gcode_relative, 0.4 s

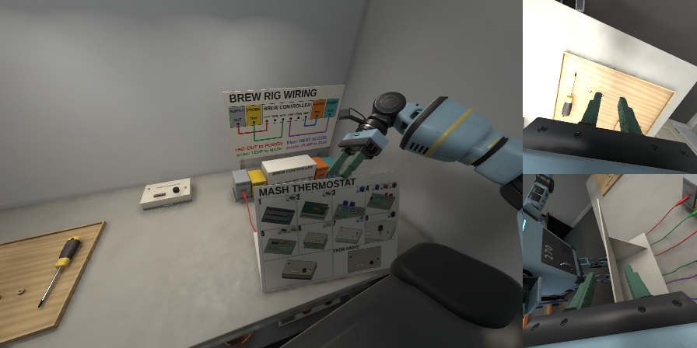R 408 -384 285, -15 76 -63, 85 -23 -48, 50. L 519 535 216, -1 1 -100, 0 100 1, 30. Base. Head -25 36. Camera 151 -37 554, 73 -34 -59, -42 -91 0

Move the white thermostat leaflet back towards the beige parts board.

T1 G91 G1 X-3.8 Y23.2 Z-21.2
